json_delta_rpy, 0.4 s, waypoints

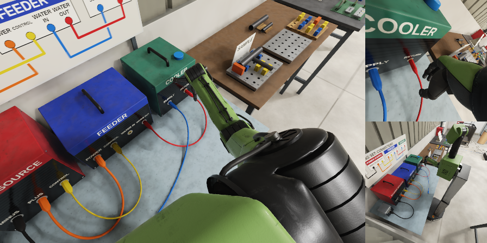R 547 -407 131, -16 4 -99, 68 -72 -14, 32, tips 16 23 124, 23 70 126, 6 70 125, -10 40 66. Base. Head -33 58. Camera 108 -38 800, 44 -29 -85, -55 -84 0

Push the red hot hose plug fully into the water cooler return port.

{"arm": {"position": {"x": -0.2, "y": -20.8, "z": 1.1}, "rotation": {"roll": 6.6, "pitch": -9.1, "yaw": -23.0}, "thumb": {"thumb_x": 0.3, "thumb_y": 0.4, "thumb_z": 0.1}, "index": {"index_x": 0.5, "index_y": 0.5, "index_z": -0.1}, "middle": {"middle_x": 0.0, "middle_y": -0.3, "middle_z": 0.0}, "ring": {"ring_x": 0.0, "ring_y": 0.1, "ring_z": -0.3}}}
